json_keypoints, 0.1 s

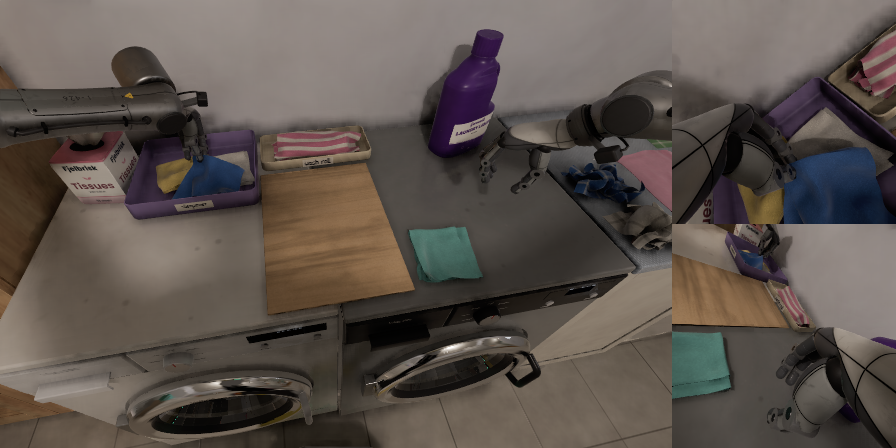R 620 -329 118, 3 4 -100, 62 78 5, 39, tips 14 23 134, 25 79 135, 7 79 135, -11 79 131. L 764 324 73, -16 -2 -99, -98 -15 16, 0, tips 18 -45 133, 26 -59 136, 7 -59 136, -11 -53 131. Base. Head 0 49. Camera 135 -1 548, 66 0 -76, 0 -100 0
{"right": {"points": [616.7, -333.9, 237.9, 601.5, -352.4, 116.6, 638.4, -306.0, 119.5], "thumb": [14.1, 23.1, 134.0], "index": [24.8, 78.6, 135.4], "middle": [6.6, 78.7, 135.3], "ring": [-11.1, 78.8, 131.5]}, "left": {"points": [782.7, 327.2, 191.0, 754.0, 323.0, 74.2, 773.5, 326.0, 71.0], "thumb": [17.7, -45.1, 133.4], "index": [25.6, -59.0, 135.7], "middle": [6.9, -59.1, 135.6], "ring": [-11.1, -52.5, 131.4]}, "base": [0.0, 0.0, 0.000], "head": [0.000, 0.851]}

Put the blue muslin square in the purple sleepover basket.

{"right": {"points": [616.5, -333.6, 237.8, 601.3, -352.3, 116.5, 638.3, -305.6, 119.3], "thumb": [13.8, 23.6, 134.0], "index": [24.8, 78.4, 135.4], "middle": [6.6, 78.2, 135.3], "ring": [-11.1, 78.4, 131.4]}, "left": {"points": [797.7, 328.9, 182.8, 775.0, 325.8, 64.6, 794.7, 328.8, 62.5], "thumb": [19.7, -65.1, 125.3], "index": [22.7, -45.8, 130.4], "middle": [6.2, -51.4, 132.6], "ring": [-11.1, -53.2, 131.4]}, "base": [0.1, 0.0, 0.000]}
